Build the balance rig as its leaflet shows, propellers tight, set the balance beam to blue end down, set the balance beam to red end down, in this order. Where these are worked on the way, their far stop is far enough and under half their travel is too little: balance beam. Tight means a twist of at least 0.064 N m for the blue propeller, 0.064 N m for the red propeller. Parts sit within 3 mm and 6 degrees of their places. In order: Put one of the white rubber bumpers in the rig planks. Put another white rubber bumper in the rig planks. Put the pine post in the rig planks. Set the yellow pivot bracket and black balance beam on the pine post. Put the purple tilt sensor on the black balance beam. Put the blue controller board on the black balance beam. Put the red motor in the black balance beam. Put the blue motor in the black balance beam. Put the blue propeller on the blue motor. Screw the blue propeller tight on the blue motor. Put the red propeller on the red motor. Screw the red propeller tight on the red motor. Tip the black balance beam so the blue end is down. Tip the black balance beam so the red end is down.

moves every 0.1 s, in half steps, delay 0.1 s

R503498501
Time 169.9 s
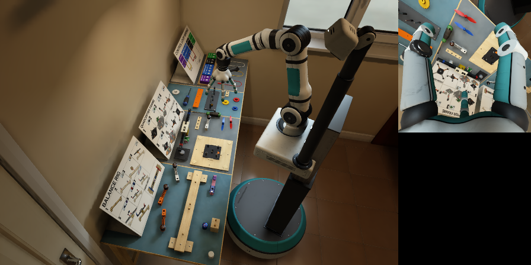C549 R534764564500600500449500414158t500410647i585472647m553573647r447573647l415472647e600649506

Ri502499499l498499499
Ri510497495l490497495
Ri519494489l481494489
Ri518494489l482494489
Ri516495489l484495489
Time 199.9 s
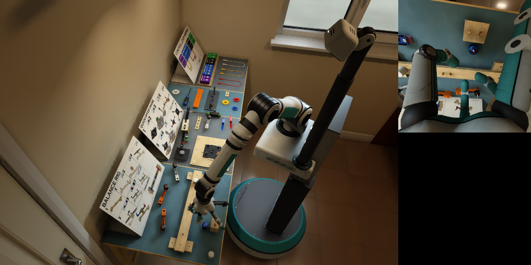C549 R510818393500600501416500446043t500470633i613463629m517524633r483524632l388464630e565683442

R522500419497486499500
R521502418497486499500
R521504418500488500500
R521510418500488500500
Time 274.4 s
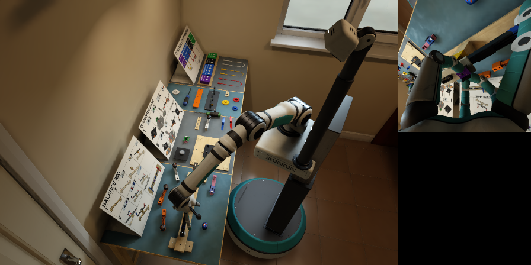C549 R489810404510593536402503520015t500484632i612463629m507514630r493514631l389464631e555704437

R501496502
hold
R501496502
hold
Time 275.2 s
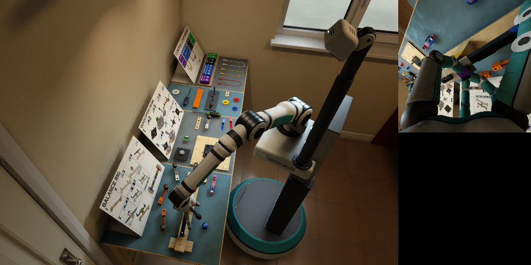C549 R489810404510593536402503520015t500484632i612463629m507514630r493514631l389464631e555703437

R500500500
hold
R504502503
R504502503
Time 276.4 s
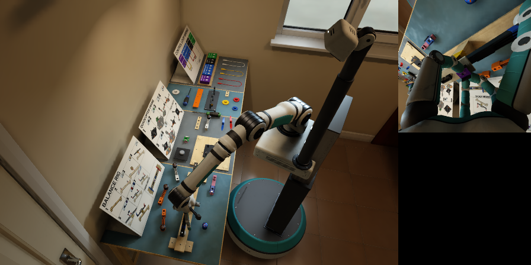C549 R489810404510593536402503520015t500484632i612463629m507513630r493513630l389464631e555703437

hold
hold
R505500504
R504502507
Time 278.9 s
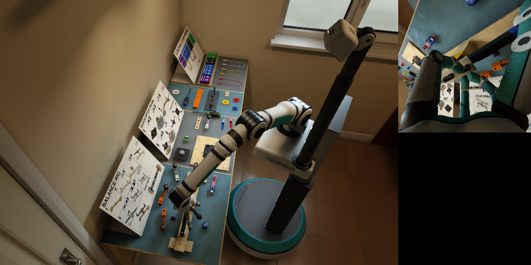C549 R490808404510593536402503520016t500484630i612463629m508513629r491513630l390464631e555702437

R501464493t500492502i500500501m506506503r495506502
R501472493i500500501r496504502
R502480495
R501490497m501501501l499500499
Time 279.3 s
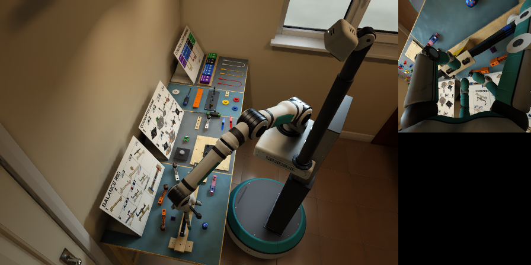C549 R489801402510593536402503520034t500475632i613463629m515520632r486520632l388464630e556700437

hold
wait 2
Rt500503503i502500498m499498501r501498501l501500501
Rl505501504
hold
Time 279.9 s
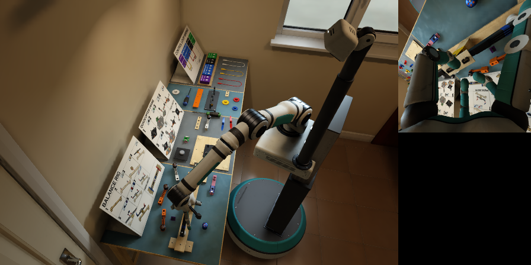C549 R489801401510593536402503520035t500475633i613463629m515521633r485521633l387463629e556700437

Rt500504501i502499498m498498501r501498501l505502504
Rt500504500i502499498r502498500l505502504
Rt500505500m498498501r502498501l505502504
Ri502499498l505502504
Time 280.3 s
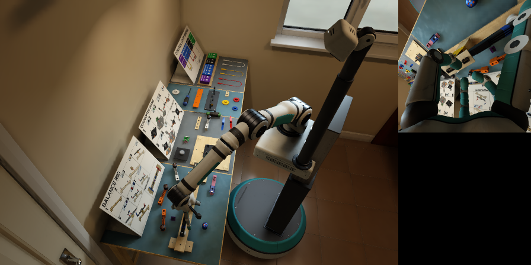C549 R489801401510593536402503520028t500479635i613463629m513518634r486518634l393465634e556701437

Rm499498500r501498500l505502504
Ri502499498m499498500r501498500l505502504
Rt500500501l505502503
Ri502500498m499498501r502498501l505502503
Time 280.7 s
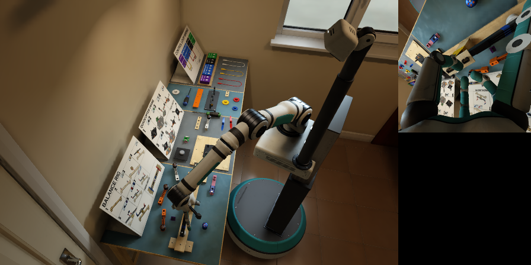C549 R489801401510593536402503520023t500483635i615462627m512516635r488516634l399467638e556701437

Ri502500498m498498501l505501503
R503496501500498500500t500499503m498498502r502498502l516505508
R500496500499494498500m499499503r501499503l516505508
R500494500496488497500m500501503r500500503l516505507
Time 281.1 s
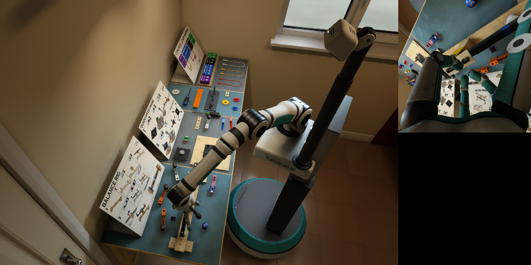C549 R489800401510593536402503519020t500482637i616463626m510514636r490515636l406470643e556700437

R498494501495480496500t500499502m502502504r499501504l517505505
R496490500494474496500m502503504r498502504l517505505
R495488498493470495500i501499499m502503504r498503504l517506504
R495486498492466493500m502503504r497503504l517506502
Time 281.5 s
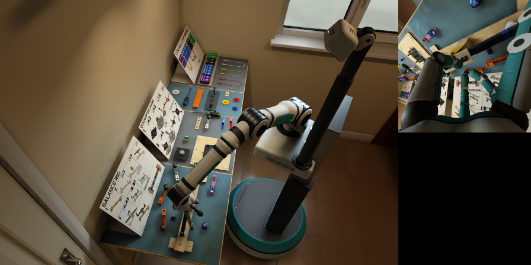C549 R488800401508594534400506505023t500481640i617462625m512516641r489516640l428476651e557699438

R495490498491464491500t500499501m502503504r497504504l517506501
R496488500491464491500t500498503i499500500m503503504r497504504l517506500
R496488500490466494500t500496504i499501501m502502502l517505499
R495488498490466494500t500495504i498501502l517505498
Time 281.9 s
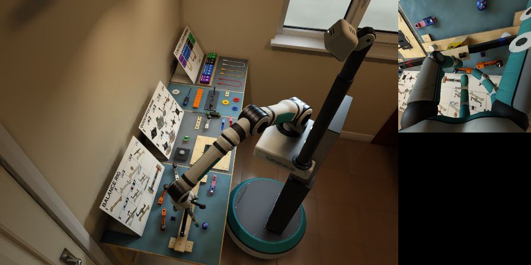C549 R486797400505595530403512478031t500480642i617462625m515520646r485520645l447483653e557696439

R495488498492466493500t500495503i496501503l517505497
R495488498492466493500t500497502l514504497
R496490500492464493500l510503497
R496490500492464493500l507502497
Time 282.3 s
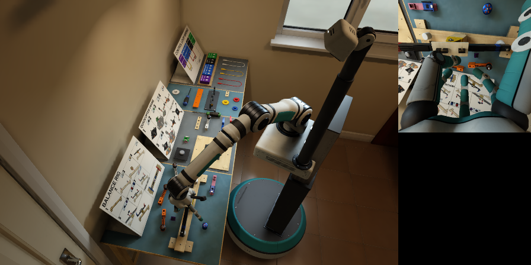C549 R484795399503597524413515452036t500474646i612463629m516521646r484521647l467489651e558693441

R496488500491466491500l505502497
R494488501491466491500
R493492499493464495500
R493498499494464496500
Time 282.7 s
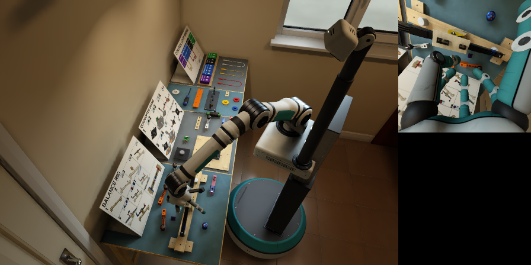C549 R483793399504598518431516430037t500474647i611464630m516521646r484521647l474491647e557692443

R493500499496464497500
R492502497496464497500
R494502496496464497500
R493502499497464499500
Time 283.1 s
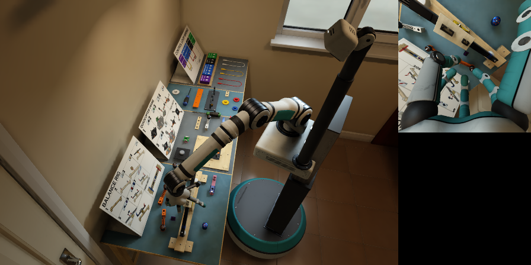C549 R480794398501599516454515413037t500474647i611464630m516521646r484521647l475492647e557692443

R491500500497464499500
R490500498496464497500
R490502498496464497500
R493504499496464497500
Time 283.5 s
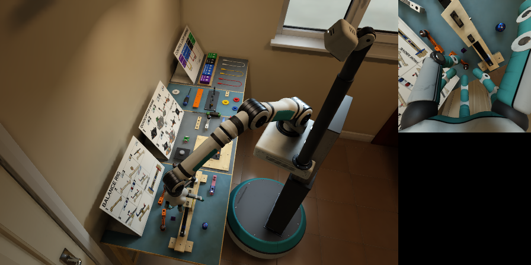C549 R478794398499599513480513403037t500474647i611464630m516521646r484521647l475492647e556693443

R494502501496464497500
R494502501497464499500
R494502501497464499500
R493504499496464497500
